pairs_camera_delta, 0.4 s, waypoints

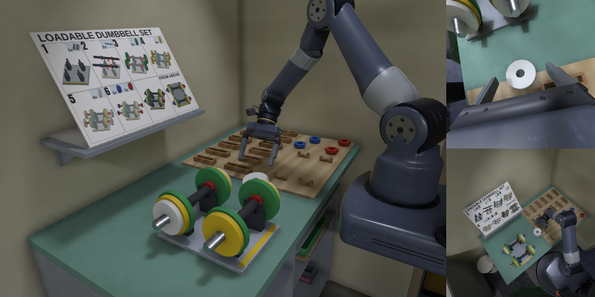R 109 35 1049, -29 95 -14, -83 -17 53, 104. Base. Camera 517, -3 -93 -37

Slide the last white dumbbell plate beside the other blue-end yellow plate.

position x=+2 y=+37 z=+3 rotation rx=-5.4 ry=-1.3 rz=+3.9 | base forward=+0 left=+0 turn_left=+0.0
